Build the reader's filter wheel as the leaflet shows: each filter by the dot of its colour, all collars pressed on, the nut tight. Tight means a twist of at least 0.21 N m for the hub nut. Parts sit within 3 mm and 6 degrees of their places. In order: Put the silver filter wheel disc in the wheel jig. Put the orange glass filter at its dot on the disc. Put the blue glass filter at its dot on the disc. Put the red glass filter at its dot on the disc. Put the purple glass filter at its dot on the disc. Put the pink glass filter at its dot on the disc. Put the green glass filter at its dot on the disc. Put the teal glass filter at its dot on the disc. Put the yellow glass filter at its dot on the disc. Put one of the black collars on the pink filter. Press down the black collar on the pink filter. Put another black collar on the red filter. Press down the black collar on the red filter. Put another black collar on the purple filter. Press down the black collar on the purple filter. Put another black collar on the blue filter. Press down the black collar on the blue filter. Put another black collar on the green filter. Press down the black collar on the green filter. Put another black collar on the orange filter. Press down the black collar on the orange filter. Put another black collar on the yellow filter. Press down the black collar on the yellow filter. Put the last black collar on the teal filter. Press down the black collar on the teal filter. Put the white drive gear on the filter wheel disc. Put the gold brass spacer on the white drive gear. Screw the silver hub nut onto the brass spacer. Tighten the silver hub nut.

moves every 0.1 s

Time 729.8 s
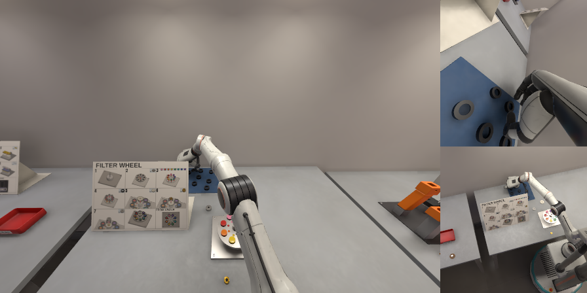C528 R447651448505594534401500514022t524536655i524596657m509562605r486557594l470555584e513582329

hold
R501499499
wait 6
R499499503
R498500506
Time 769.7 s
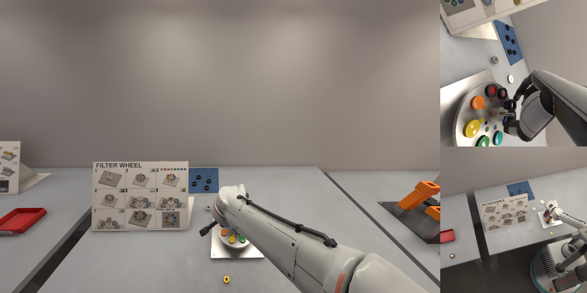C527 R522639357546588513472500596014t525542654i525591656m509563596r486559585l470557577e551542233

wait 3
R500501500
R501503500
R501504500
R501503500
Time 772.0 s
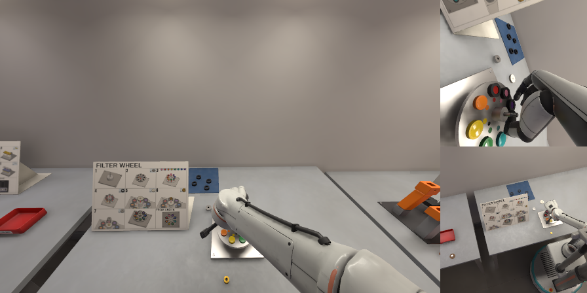C527 R522642357546588513472500596017t524540654i524594657m509562603r486557591l469556580e551542234

Rr500500503l500500502
Rl500500502
R501497500499501504500l500500503
R502493500497501510500
R502491500496500515500t501504501i501494500
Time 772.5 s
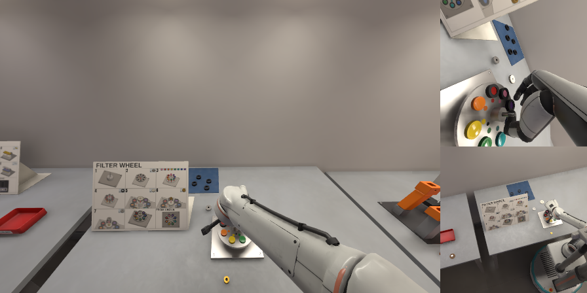C527 R522641357540591511473501596017t524540654i524594657m509562605r486557594l469556584e550542232

R502493500496500516500
R502496501496500516500i500494500
R502499501496500515500t500502500i500494500
R502500501496501516500t500502500i500494500
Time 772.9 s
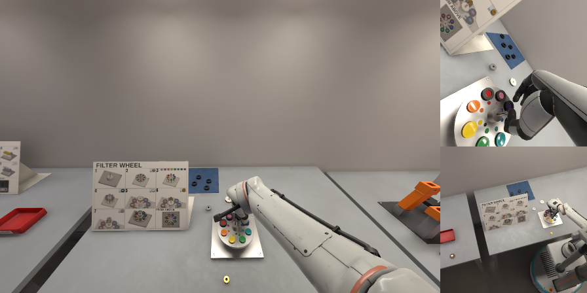C527 R521639357518598505472501596009t525544655i525587657m509562605r486557594l469556584e545543227

R502500500496501516500t500502500i501494500
R501500501497500513500t500503500i501494500
R500501501t500504500i501494500
R500503500t500504499i501494499
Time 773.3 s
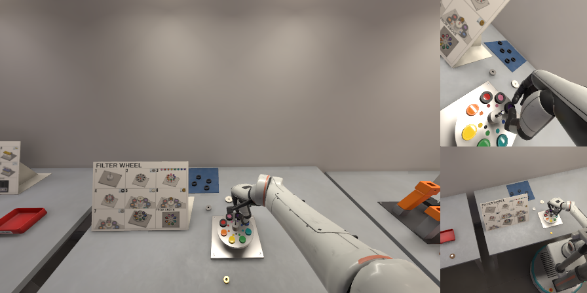C527 R521640357501600500472500596002t525547655i526580657m509562605r486557594l469556584e540543229

R500504499t500504499i501494499
R500505499t500504500
R501508500t500504500i500497500
R501510500t500504500
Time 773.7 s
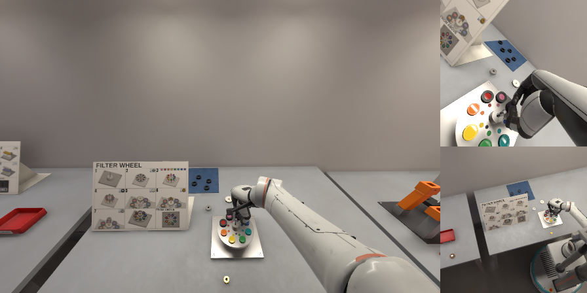C527 R521641358500600501472499596000t525552654i527574656m509562605r486557594l469556584e540542229

R501513498t500504500
R501516498t500504501
R500516498499500500500
hold
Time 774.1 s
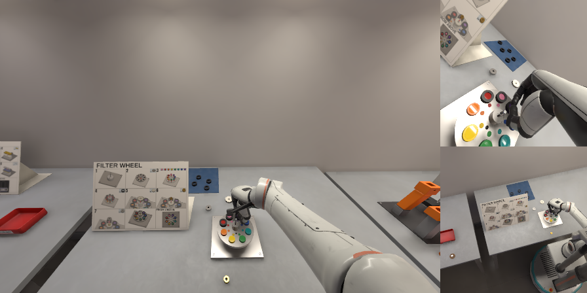C527 R521642358500600502473499596000t524554653i527573655m509562605r486557594l469556584e540542230

hold
R500510498
R500503498
R500498498t500503501
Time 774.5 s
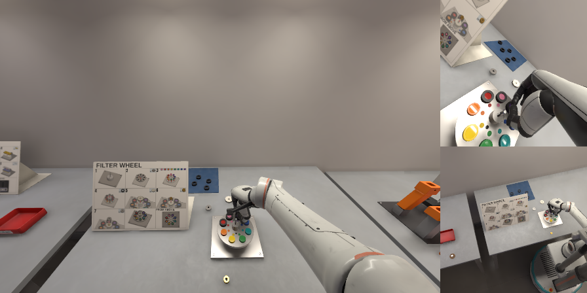C527 R521642358500600501473499596000t524555654i527574656m509562605r486557594l469556584e540542230

R500493500t500498500i499507501
R497492505500499500500t500492500i498512500
R492492511500497500500t500486500i498516500
R486495520500495500500t500483502i498517500
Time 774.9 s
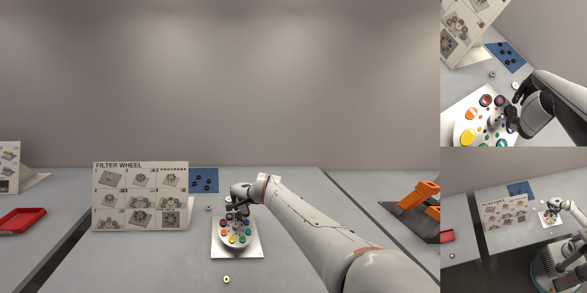C527 R519639360500600500471500596004t524549655i525585657m509562605r486557594l469556584e540542231

R480497530500493500500
R475500537500491500500
R472501539500490501500t500498499
R470504541501490501500
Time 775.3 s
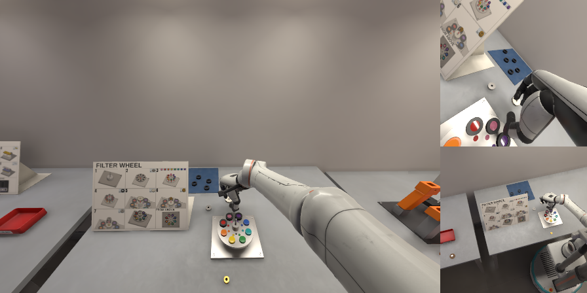C527 R510638372501600499460501592021t524537657i524597657m509562605r486557594l469556584e539538251

R470508541501490501500t500500498
R470511541501490501500
R471513541502490502500
R472514540502490502500
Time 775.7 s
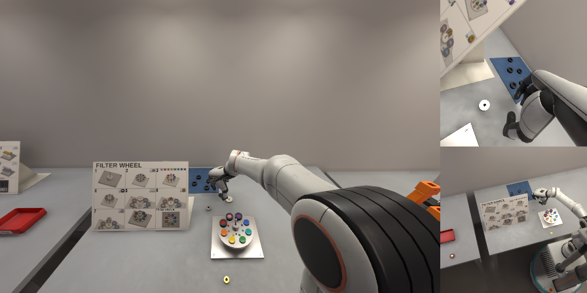C527 R495643393501600499444502583022t524536654i524597657m509562605r486557594l469556584e535540274

R472514539502491502500
R474513537502492502500
R477512532502492501500
R484508522502494501500
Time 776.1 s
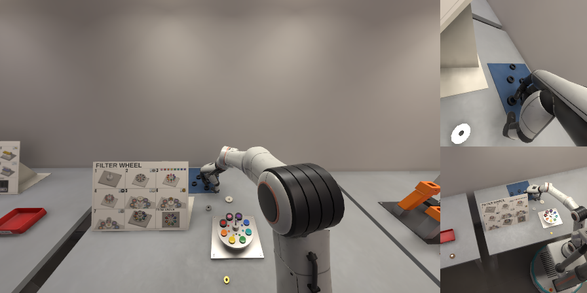C527 R484649407501600499435502576021t524536654i524597657m509562605r486557594l469556584e530547294

R490504513502497502500
R496500507
R500499502501500501500
hold
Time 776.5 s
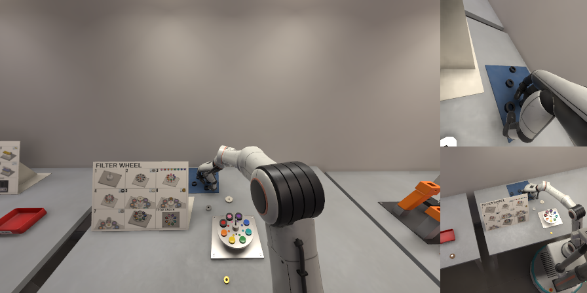C527 R480651413500600500431501573021t524536654i524597657m509562605r486557594l469556584e529549298

hold
hold
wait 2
R501499498
hold
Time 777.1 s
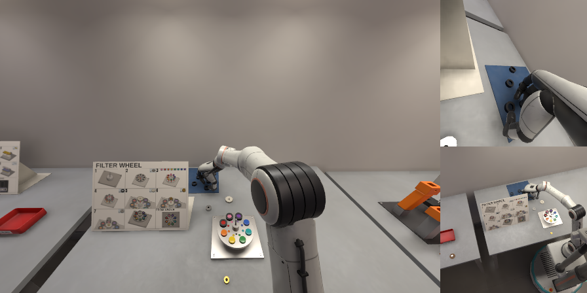C527 R480651413500600500431500573021t524536654i524597657m509562605r486557594l469556584e529549298

hold
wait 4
R500501500
R499504501
R499506500
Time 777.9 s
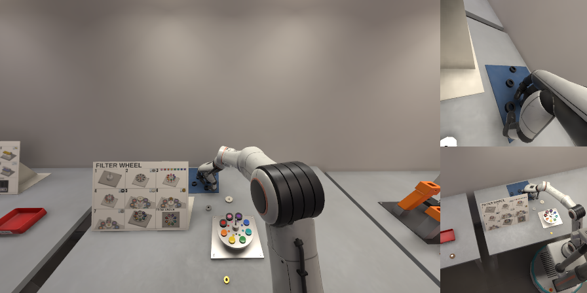C527 R480652413500600500431500573021t524536654i524597657m509562605r486557594l469556584e529549299

R500507499
R501507499
R501506500
R501503499
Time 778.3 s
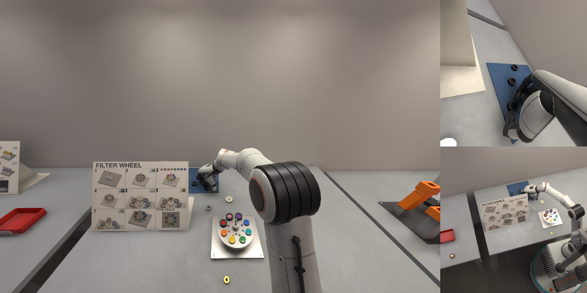C527 R480655413500600500431500573021t524536654i524597657m509562605r486557594l469556584e529550300

R501501499
hold
hold
Rt500503500i500497500
Rt500505500i500495500
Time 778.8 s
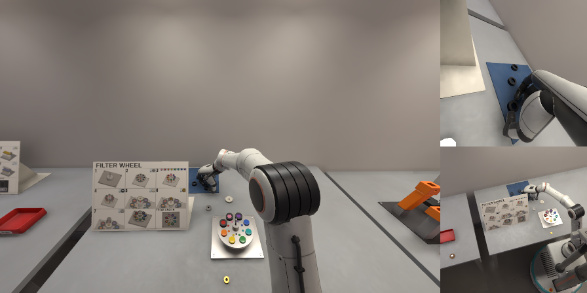C527 R480656413500600500431500573020t524538654i524596656m509562605r486557594l469556584e529550300

hold
Ri500496500
Rt500502500i500496500
Ri500496500
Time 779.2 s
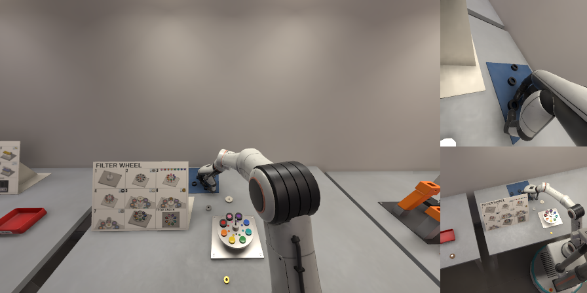C527 R480656413500600500431500573014t524542654i524592656m509562605r486557594l469556584e529550300

Rt500502500i500496500
Rt500499500i500499500r500500499
Rt500501499i500497499m500500496r500500496l501500497
Rt501502498l501501496
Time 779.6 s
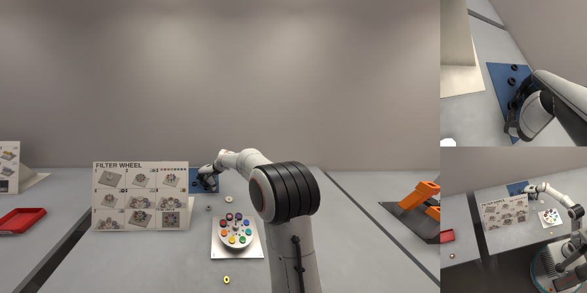C527 R480656413500600500431500573013t524542654i525591656m509562603r486557592l470556583e529550300

Rt501504499i501495499m500500495r500500496
R501498499m500500495r500500496l501501496
R501496499r500500496
R501492499t500504499m500500496r500501496l501501497
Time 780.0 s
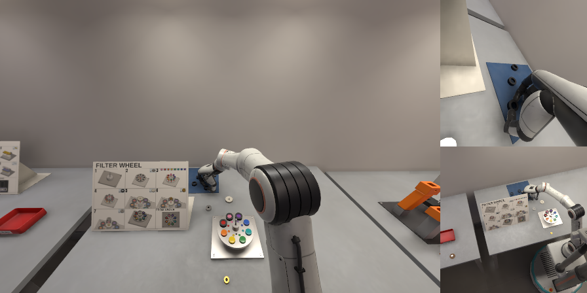C527 R480655413500600500431500573012t525542654i525589656m509562597r486557587l470557578e529550300

R501490499t500505499i500496499m500500496r500501496l500501497
R501490499m500500496r500501496l500501497
R500491499m500500496r500501496l500501497
Rm500501496r499501497l500501497
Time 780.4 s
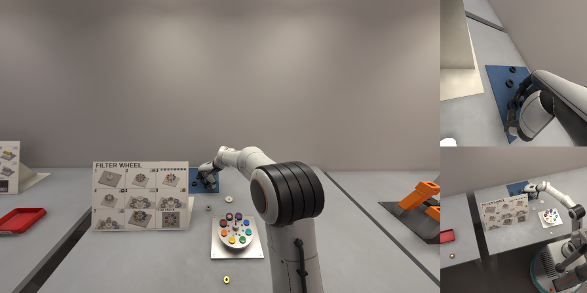C527 R480652413500600500431500573012t524543655i525590657m509562592r486558582l469559574e529549298

hold
R501499500m500502498r499502498
hold
R502499498
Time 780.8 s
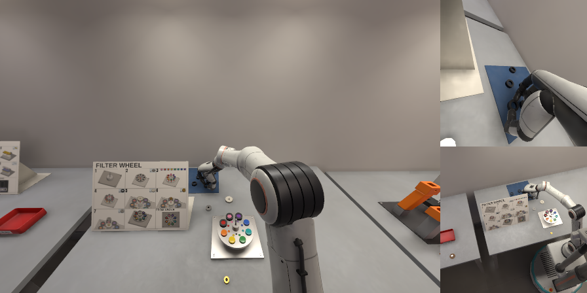C527 R480652413500600500431500573013t524543655i525590657m509564589r485560580l469559573e529549298

R504497495500502500500
R507495490500505500500
R513491483500510500500
R518488476501514500500
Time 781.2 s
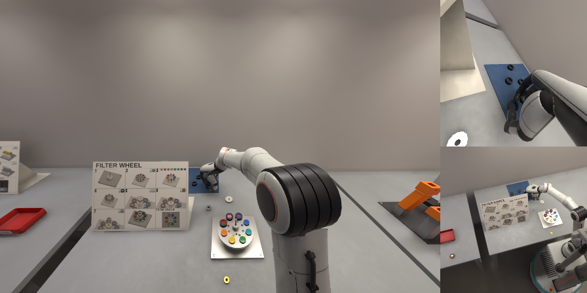C527 R484649408500600500440500580012t524543655i525589657m509564589r485560580l469559573e531546293

R521486472501516500500
R523485469500517499500
R524484468499518499500
R524484467499519499500
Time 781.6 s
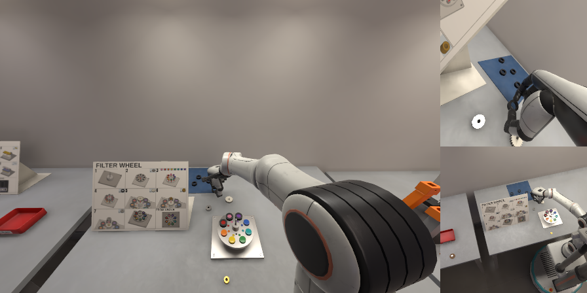C527 R494643394499600501464499593012t524543655i525589657m509564589r485560580l469559573e535540274

R524484467499518499500
R524484467499518498500
R524484468499519498500
R524484468499518498500
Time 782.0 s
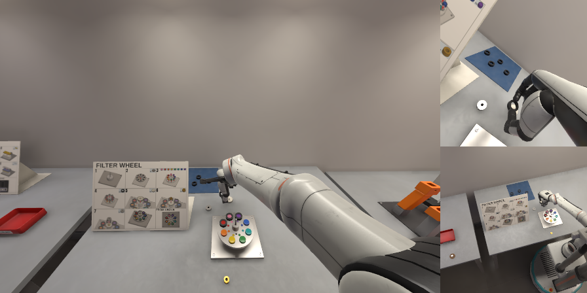C527 R503637382498600502488498599012t524543655i525589657m509564589r485560580l469559573e539538255

R524485468498518498500
R524485468498519498500
R524487469499519499500
R525489469499518499500
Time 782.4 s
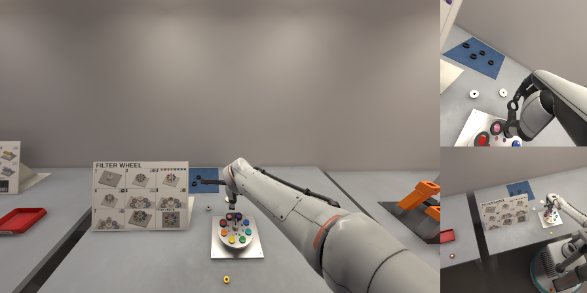C527 R515630367498600502521498598012t524543655i525589657m509564589r485560580l469559573e545540238

R524493468498518498500
R523497469498518498500
R522504472498517499500
R519511476498515499500
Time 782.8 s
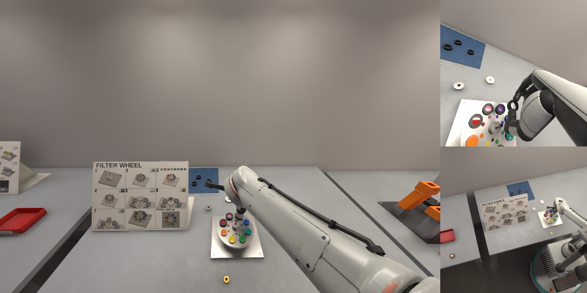C527 R525630354499600502546499589012t524543655i525589657m509564589r485560580l469559573e550544226

R514518482498510498500
R509522488498506498500t501505498i501495498r500501499
R504520495498503499500
R501515498
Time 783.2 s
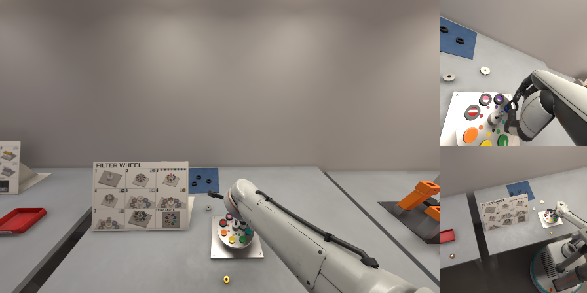C527 R528639349500600500553500585012t524543655i525589656m509564589r486561580l469559572e551545225

R501508499
R500501500500500500500
hold
hold
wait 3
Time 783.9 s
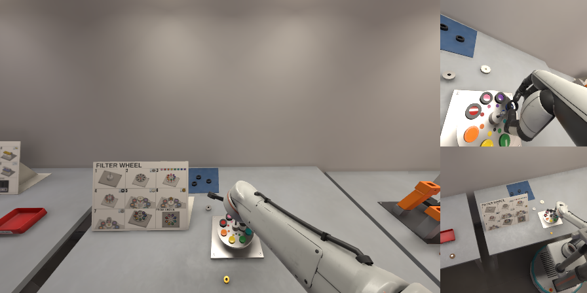C527 R528640349500600500553500585012t524543655i525589656m509564589r486561580l469559572e550544226

R500501501
hold
R501500501
hold
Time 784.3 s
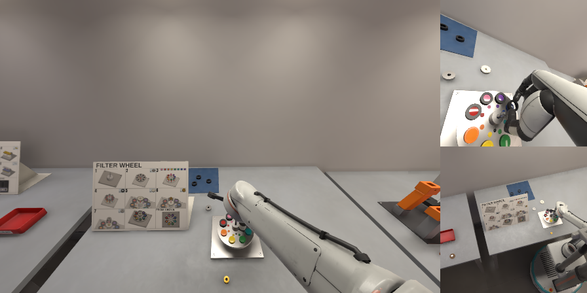C527 R528640350500600500553500585012t524543655i525589656m509564589r486561580l469559572e550544227

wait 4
R500501500
R500503499
R501504499
R501504500
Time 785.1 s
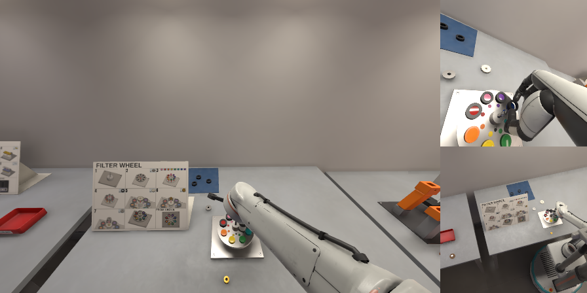C527 R528641349500600500553500585012t524543655i525589656m509564589r486561580l469559572e550544227

R501504500
R500504500
R500502500
hold
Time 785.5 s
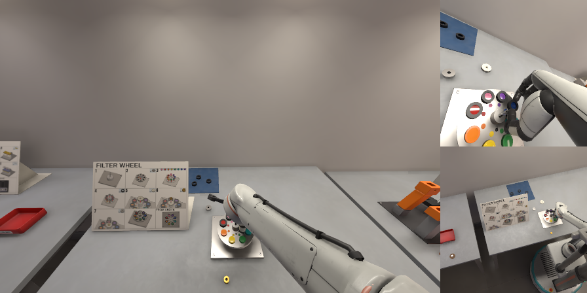C527 R528643349500600500553500585012t524543655i525589656m509564589r486561580l469559572e550544228

hold
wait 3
Rt500502499i500498499
Rt499500500i500499500
Rt500499500i500501500
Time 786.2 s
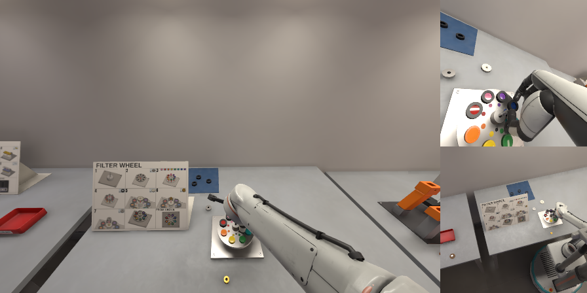C527 R528643349500600500553500585013t524542655i525589657m509564589r486561580l469559572e550544228

Rt500499500i500502500
Rt501498500i500503500
Rt500497500i500503500
hold
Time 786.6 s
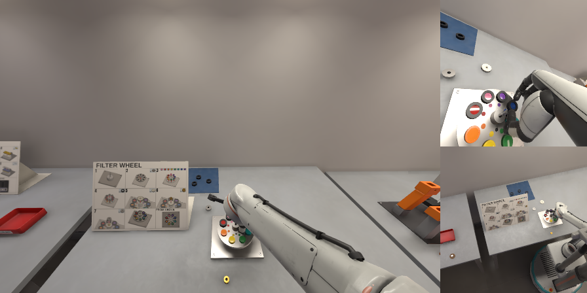C527 R528643349500600500553500585018t524540655i525593657m509564589r486561580l469559572e550544228

Rt500499500m500498507r500500504l501497504
Rm500499508r500498505l501496505
Rm500500508r500497510l500499506
Rm500500508r500499506l500499504
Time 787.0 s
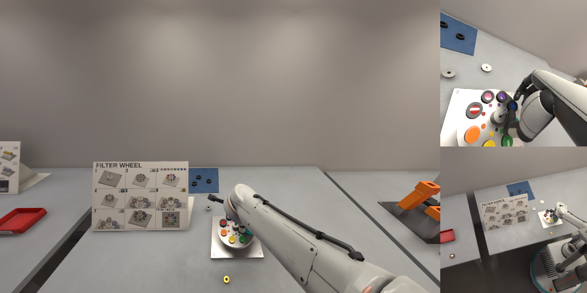C527 R528643349500600500553500585018t524539655i525593657m509563598r486558587l469557578e550544228

Rm500499507r500500505
Rm500499506r500500503l501500502
R501499500r500500503l501501504
Rr500500503l501500502
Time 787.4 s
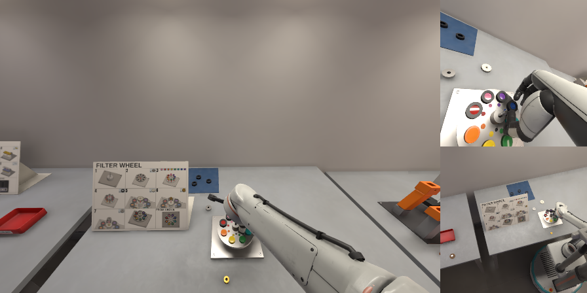C527 R528643349500600500553500585017t524539655i525594657m509562605r486558592l469557582e550544227

Rr500499502l500500502
R500500500r500499502l500499502
R500498500
R500493500
R500491500t500505500i500495500l501500501
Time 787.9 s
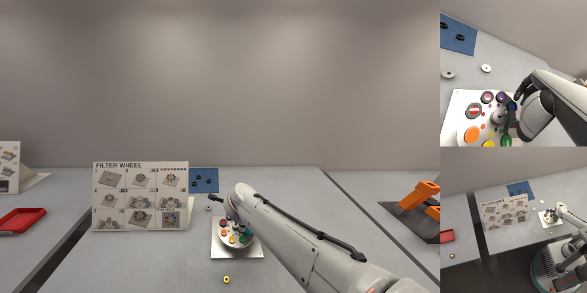C527 R528641349500600500553500585017t524539655i525594657m509562605r486557594l469555584e550544227

R501494500
R501497500i500495500
R501498500t500502500i501494500
Rt500502500
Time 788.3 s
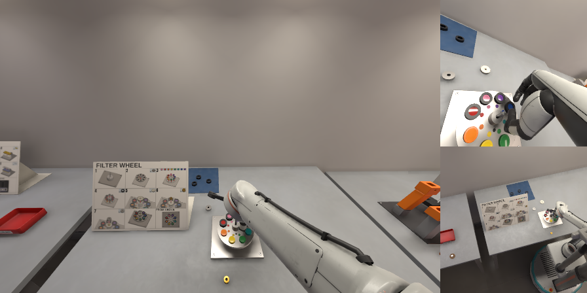C527 R528639349500600500553500585009t524544655i525588657m509562605r486557594l470556585e550544226

Rt500502500i501494500
R500501500t500503500i500494500
R500502500t500504500i500494500
R501502500t500504500i501494500
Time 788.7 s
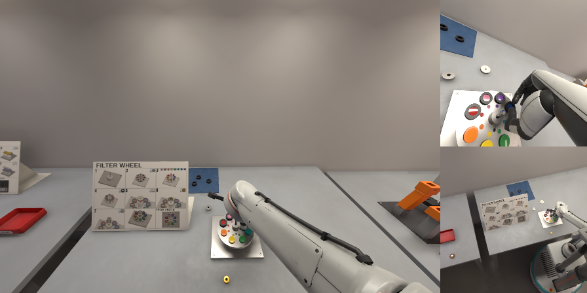C527 R528640349500600500553500585003t524547655i526581657m509562605r486557594l470556585e550544226

R501503500t500504500i501494500
R500505500t500504500i501495500
R500508500t500504499i500496499
R501511499t500505500
